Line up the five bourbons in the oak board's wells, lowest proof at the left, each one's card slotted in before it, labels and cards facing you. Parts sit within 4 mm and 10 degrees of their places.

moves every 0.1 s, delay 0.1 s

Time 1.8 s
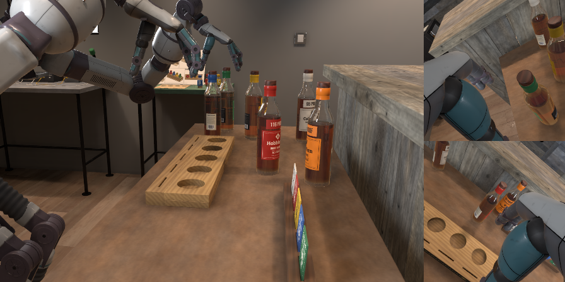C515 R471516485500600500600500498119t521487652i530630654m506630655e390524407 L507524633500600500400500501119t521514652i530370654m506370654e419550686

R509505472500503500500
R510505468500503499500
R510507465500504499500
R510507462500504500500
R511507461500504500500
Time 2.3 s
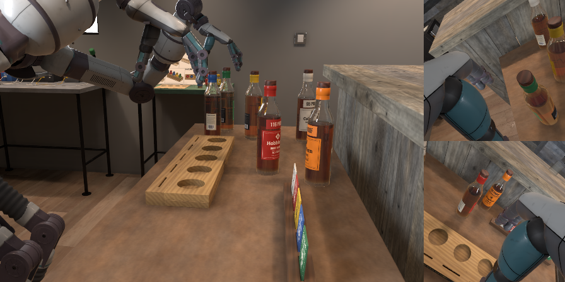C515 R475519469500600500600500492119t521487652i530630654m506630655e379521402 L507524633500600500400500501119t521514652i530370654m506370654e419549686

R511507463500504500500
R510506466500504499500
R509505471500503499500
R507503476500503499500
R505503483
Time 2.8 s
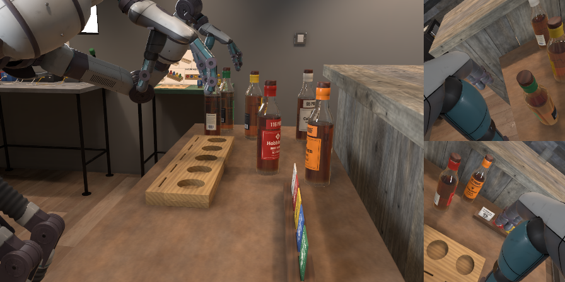C515 R481522451500600500599500485119t521487652i530630654m506630655e370519398 L507524633500600500400500501119t521514652i530370654m506370654e419549686

R504502489499502500500
R502501494
hold
hold
hold
hold
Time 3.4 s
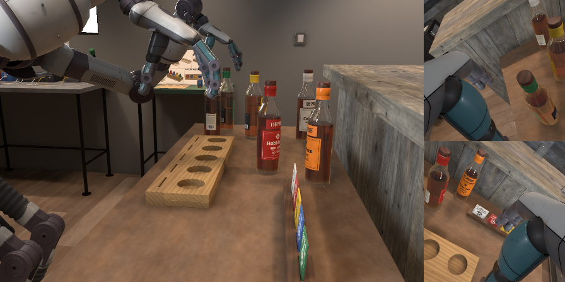C515 R482522447500600500599500483119t521487652i530630654m506630655e368519397 L507524633500600500400500501119t521514652i530370654m506370654e419549686

R500501501501500500500
R500502503503499500500
R500503506505499500500
R500503508507500500500e495498498
R500505511509500500500
R500505513511500500500e492497497
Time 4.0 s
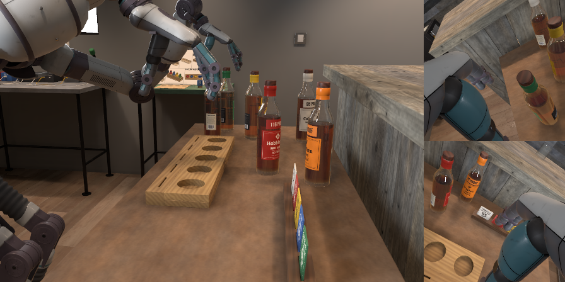C515 R482524450500600508599502484119t521487652i530630654m506630655e366519396 L507524633500600500400500501119t521514652i530370654m506370654e419550686

R500505515513500500500
R500504516515500501500e490497497
R499504518517500501500
R499502519519502501500e487495496
R498501520521503502500
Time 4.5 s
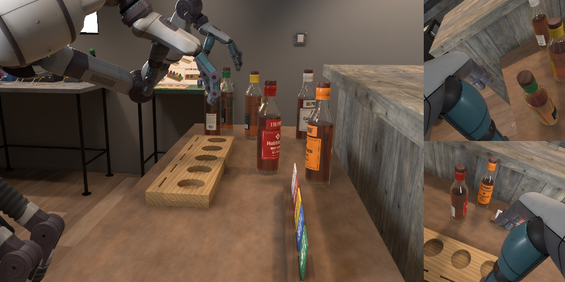C515 R482526459499595530599506485119t521487652i530630654m506630654e363517395 L507523633500600500400500501119t521514652i530370654m506370654e419549686

R499496519524504502500e485494495
R499494519526505503500
R500490517528506503500e484492496
R502485515530508504500
R504480513532510505500
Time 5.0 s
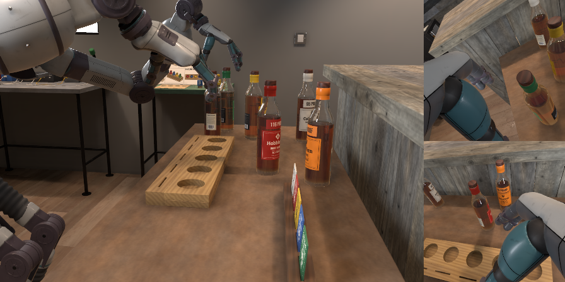C515 R481523471499574568597517482119t521486652i530630654m506630654e356515393 L507524633500600500400500501119t521514652i530370654m506370654e419549686

R508476510534512506500e487491497
R514470506537514507500
R518465501541516509500
R522462495543517511500e494496498
R525461486545517512500
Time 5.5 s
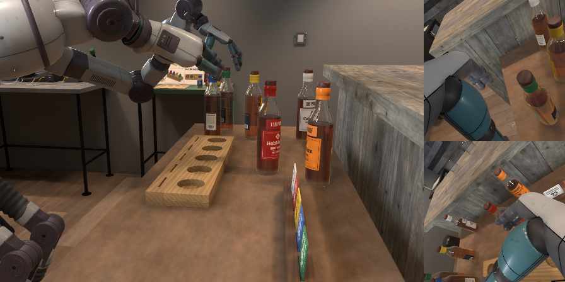C515 R487506477513519597589541480119t521486652i530630654m506630654e350512392 L507524633500600500400500501119t521514652i530370654m506370654e419549686

R528462476547518513500
R530469466549519514500e497497499
R530477456549520516500
R530486446549520517500
R528497440550520517500
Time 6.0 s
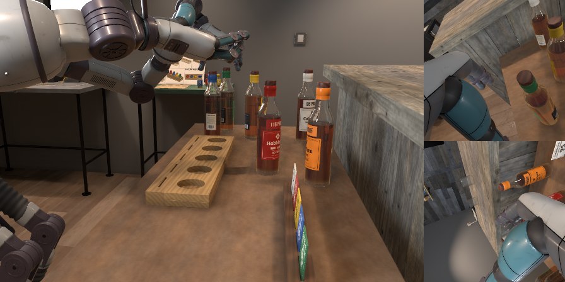C515 R504485461547449572571571503119t521486652i530630654m506630654e349511392 L507524633500600500400500501119t521514652i530370654m506370654e420550686

R526505435552521517500
R522509434554521516500
R517508439555519514500
R513508448554517511500
R510505457552515509500e510500502
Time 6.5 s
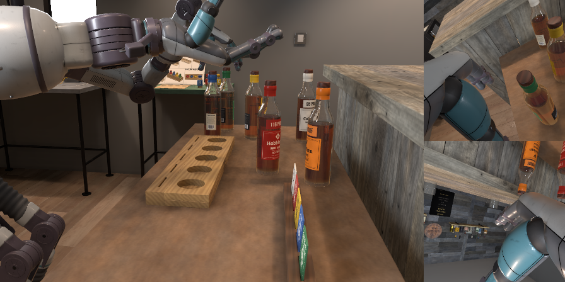C515 R518486424577437488559563550119t521486652i530630654m506630654e350511392 L507524633500600500400500501119t521514652i530370654m506370654e420550686

R507505466551513507500
R505504474550512505500e512499502
R503510480548511504500
R502510483547512504500e513499503
R501516483547514505500
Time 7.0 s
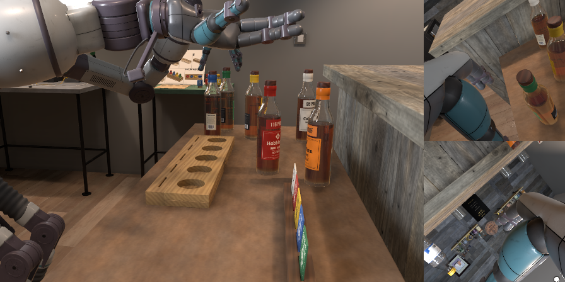C515 R521491404572486432570511571119t521486652i530630654m506630654e356512393 L507524633500600500400500501119t521514652i530370654m506370654e419550686

R499520483546516506500e514499503
R497527483543516508500
R495527484539516509500
R493529485535515510500
R491529490532514511500
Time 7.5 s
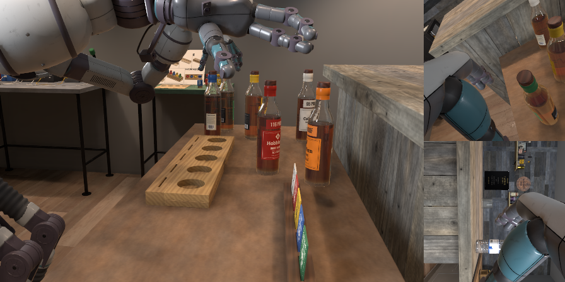C515 R519506395549553431587472539119t521486652i530630654m506630654e363512395 L507524633500600500400500501119t521514652i530370654m506370654e420550686

R489527495529513511500
R489523499527512511500e510507504
R489521503525511510500
R490519506522509510500
R490515506520508509500
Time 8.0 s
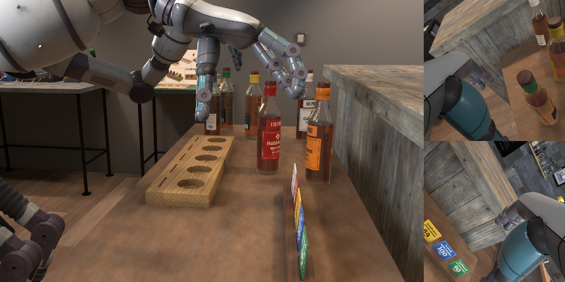C515 R512522394522590462597478503119t521486652i530630654m506630654e368515397 L507524633500600500400500501119t521514652i530370654m506370654e419550686

R490512508518507508500
R491510508515505508500
R492507507513504507500
R494505506511504506500
R495504505508503504500e505505502
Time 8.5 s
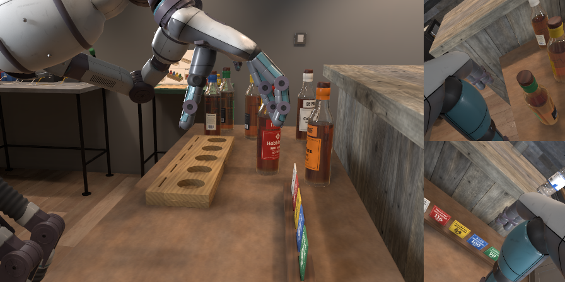C515 R506528399505599491599494487119t521486652i530630654m506630654e371516398 L507524633500600500400500501119t521514652i530370654m506370654e419550686

R496503504505502503500
R498502503503501502500
hold
R500499500
hold
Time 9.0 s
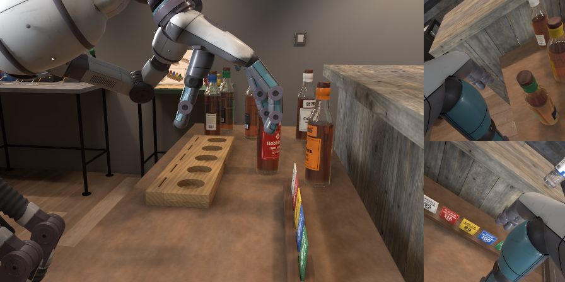C515 R504530402500600500599500483119t521486652i530630654m506630654e373517398 L507524633500600500400500501119t521514652i530370654m506370654e420550686

hold
R502502497t500501500i500499500m500499500
R505504495t500505501i500497501m500498500
R508507491500500501500t500518504i500489503m500493501
R511508488t500504501i500496501m500497500
R516510484500500501500t500504500i500496500m500496500
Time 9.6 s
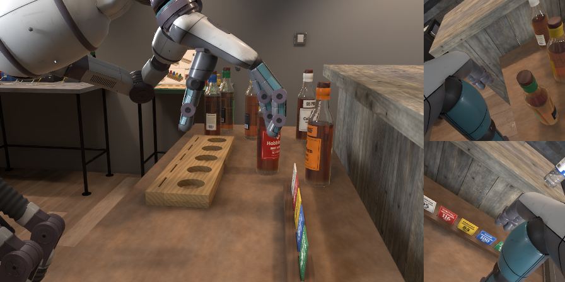C515 R506531399500600500599500484115t522492653i530626655m506628655e375518399 L507524633500600500400500501119t521514652i530370654m506370654e420550686

R520513482t500500499i500498499m500495500
R522516478500500501500t500506499i500494499m500492500
R524518475500500501500t500504500i500492500m500490500
R525518473500500501500t500505500i500490500m500489500
R526518474t500507500i500490500m500489500
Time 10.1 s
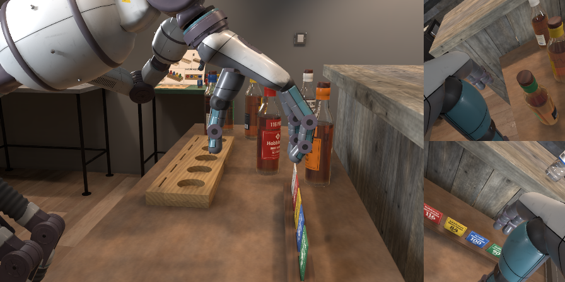C515 R516538389497600501599503484096t522500653i530616655m506618655e386520404 L507524633500600500400500501119t521514652i530370654m506370654e420550686

R526517474499500501500t500510500i500490500m500489500
R524517474t500510500i500490500m500489500
R521518477t500510500i500489500m500489500
R517520481t500509500i500489500m500488500
R511520487498500500500t500509500i500489500m500488500
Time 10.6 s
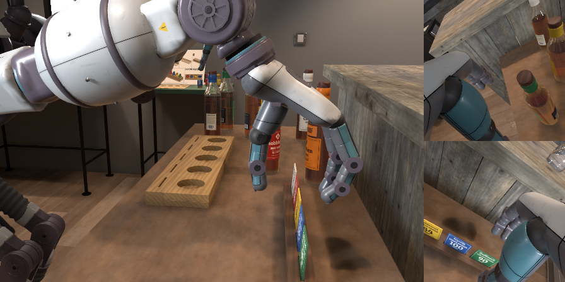C515 R529548375495600502599505484068t522512654i530600655m506601655e403519415 L507524633500600500400500501119t521514652i530370654m506370654e420550686

R506518492t500509500i500493500m500489500
R502513496499501500500t500509500i500494500m500495500
R500509499t500509500i500495500m500497500
R500504500t500508499i500491499m500495499
R500502500t500500499i500498500m500499500
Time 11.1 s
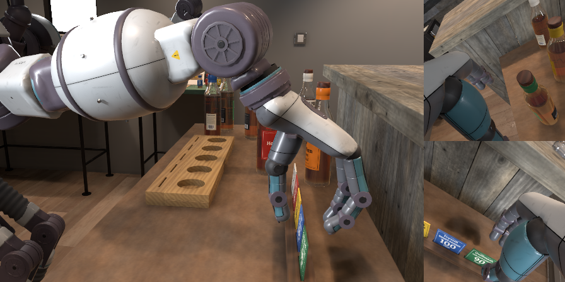C515 R532556371495600501598506484042t522526654i530588655m506588655e408519419 L507524633500600500400500501119t521514652i530370654m506370654e420550686

Rt500501500
hold
Rt500501500i500501500m499500500
R500502500t500501500i500499500m500499500
R500504500t500502500i500498500m500498500
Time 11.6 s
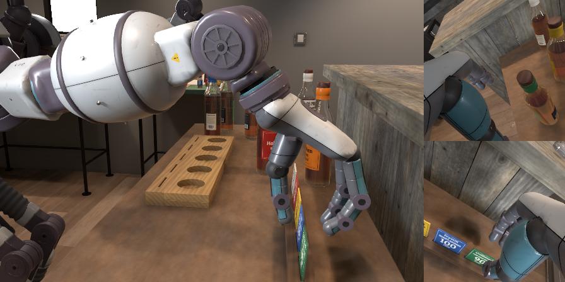C515 R532557371495600501598505483037t522529653i530586655m506586655e408520419 L507524633500600500400500501119t521514652i530370654m506370654e420550686

R500507501m500499500
R500510501t500506499i500496499m500498499
R499513500t500502500i500497500m500497500e497503499
R499514500t500504500i500497500m500495500
R499513500t500503500i500498500
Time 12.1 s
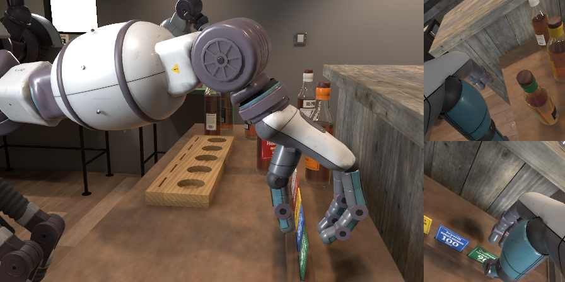C515 R532561372495600501598505484029t522533653i530582654m506584654e407521419 L507524633500600500400500501119t521514652i530370654m506370654e419550686

R499512501m500499500
R500507500t499500500m500499500
R500505500
Rt500504499i500497499m500498499
Rt500501500i500499500m500499500
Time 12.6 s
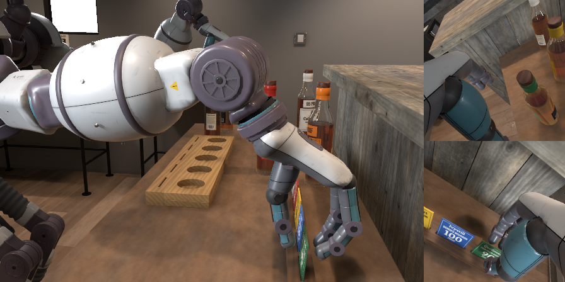C515 R532566372495600501598505483025t521535653i530580654m506580655e406523418 L507524633500600500400500501119t521514652i530370654m506370654e419549686

hold
Rt500504500i500498500m500498500
Rt500501500i500499500
Rt500504500i500496500m500495500
Rt500503500
Ri500496500m500495500
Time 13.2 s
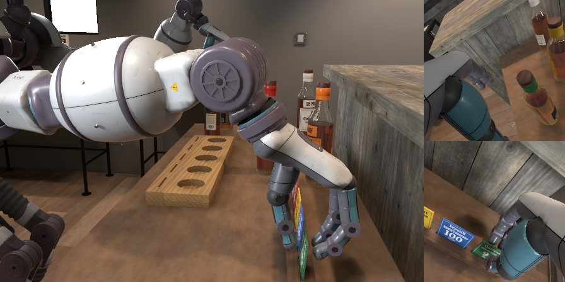C515 R532566372495600501598505483018t522539653i530577654m506577654e406524418 L507524633500600500400500501119t521514652i530370654m506370654e419549686

Rt500503500i500496500m500495500
Rt500503500i500496500m500495500
Ri500496500m500495500
Rt499503500i500496500m500495500
Rt499503500i500496500m500495500
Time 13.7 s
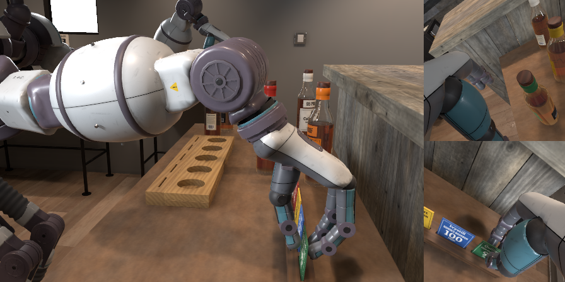C515 R532566372495600501598505483006t522543653i530571654m506569654e406524418 L507524633500600500400500501119t521514652i530370654m506370654e419549686

Rt500503500i500496500m500497500
Rt500501500i500495500m500499500
Rt501504499i500498499m500498499
Rt501509497i500496498m500497498
Rt501513495i500494496m501495497
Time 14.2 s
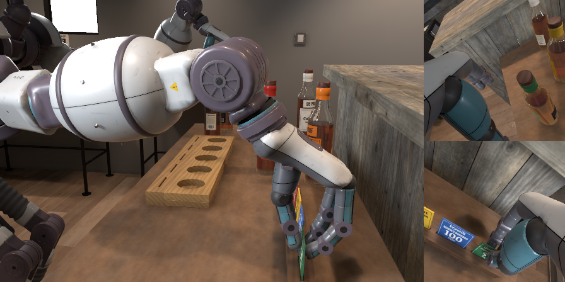C515 R532566372495600501598505483000t521545653i530565655m506565655e406524418 L507524633500600500400500501119t521514652i530370654m506370654e419549686

Rt501512496i500494497
Ri500494498m501494498
Rt501511497
hold
hold
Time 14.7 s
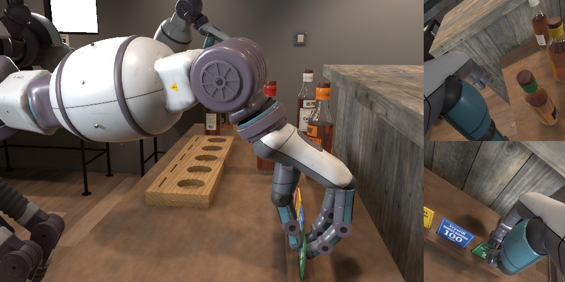C515 R532566372495600501599505484000t522547653i530565654m506565655e406524418 L507524633500600500400500501119t521514652i530370654m506370654e419549686

R500498500
R500495500
R500491500
R500487500
R500483500
R500481500
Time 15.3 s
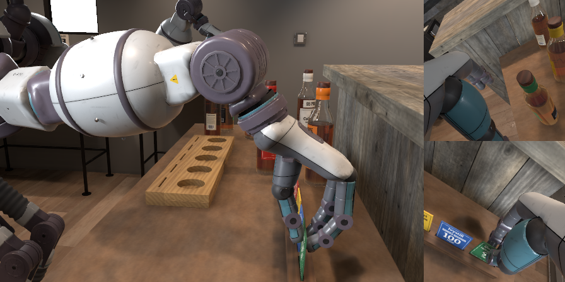C515 R532563372495600501599505484000t522547653i530565654m506565655e406522418 L507524633500600500400500501119t521514652i530370654m506370654e419549686

R501482500
R501486500
R501490500
R500494500
hold
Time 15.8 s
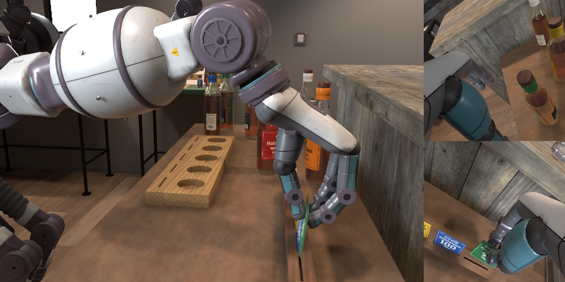C515 R532554372495600501598505483000t522547653i530565654m506564655e408518419 L507524633500600500400500501119t521514652i530370654m506370654e419549686

hold
hold
R498498500
R494496502
R489494503
R485492504
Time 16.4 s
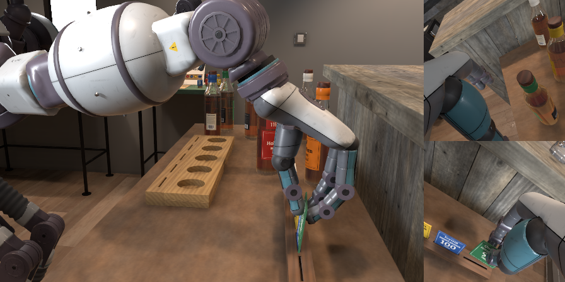C515 R531553372495600501598505483000t522547653i530565654m506564655e406519418 L507524633500600500400500501119t521514652i530370654m506370654e419549686

R483490509
R481491515e473504481
R484494525500499500500
R487497533
R488499542501499500500
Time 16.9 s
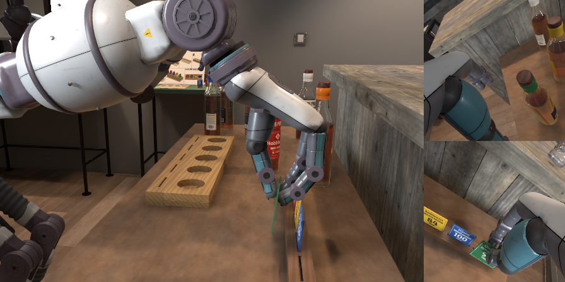C515 R522549379495600500599505484000t522547653i530565654m506564655e393522409 L507524633500600500400500501119t521514652i530370654m506370654e419550686

R487500547501499499500
R487500548
R487500548e483501492
R486500549501499500500
R485501551501499499500
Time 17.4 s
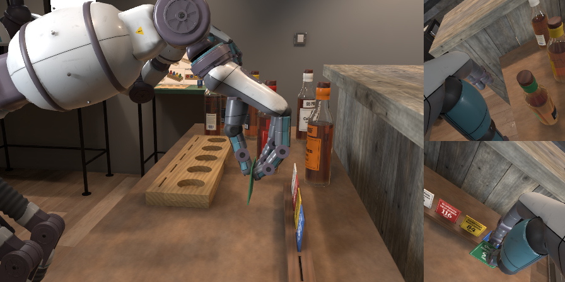C515 R516548403497600499599503485000t522547653i530565654m506564655e382525403 L507524633500600500400500501119t521514652i530370654m506370654e419550686

R486502551501499499500m500494496
R486501551
R486500550501499500500
R486500550e499500500
R487501550500499500500
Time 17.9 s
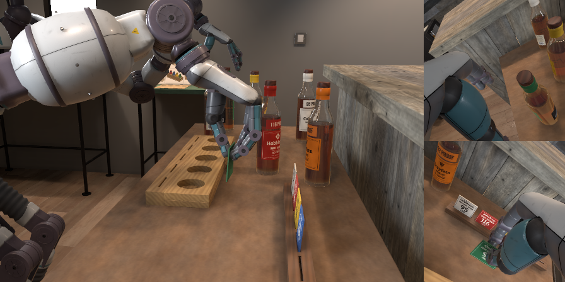C515 R508549430499600499599501486000t522547653i530565654m506564654e377526401 L507524633500600500400500501119t521514652i530370654m506370654e419550686

R488501550500499499500
R488502550
R488501550
R487500550500499500500
R487501550500499499500e514505508
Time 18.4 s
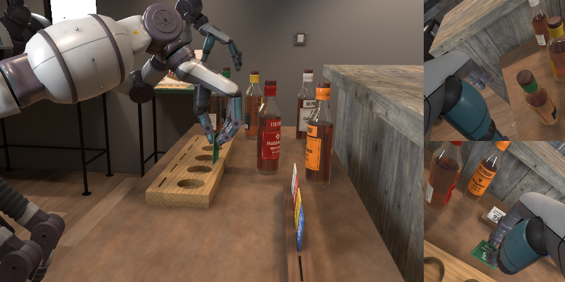C515 R502549457500600499599499487000t522547653i530565654m506564654e381529404 L507524633500600500400500501119t521514652i530370654m506370654e419549686

R487500550500499499500t501512496m500495498
R486500550
R485502550500499500500
R486502549
R486501549500499499500e523508517
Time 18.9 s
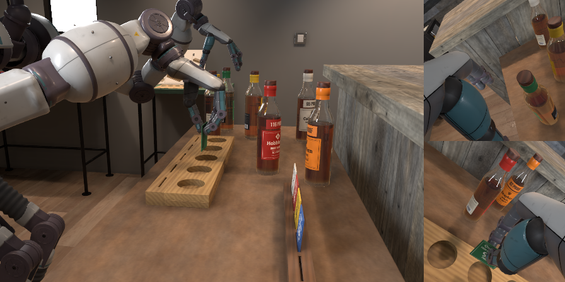C515 R494550483502600499599497488000t522547653i530565654m505564654e390533409 L507524633500600500400500501119t521514652i530370654m506370654e419549686

R486500549
R486500549
R487501547500499500500
R490504543
R493507537e521507521
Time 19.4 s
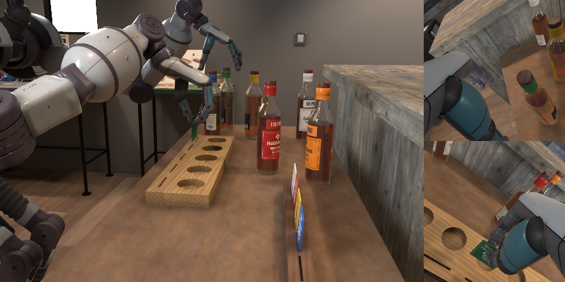C515 R487550509504600498599496490000t522547653i530565654m505564654e403539420 L507524633500600500400500501119t521514652i530370654m506370654e419549686

R495510530
R495512524
R496514518
R498513512
R499511505
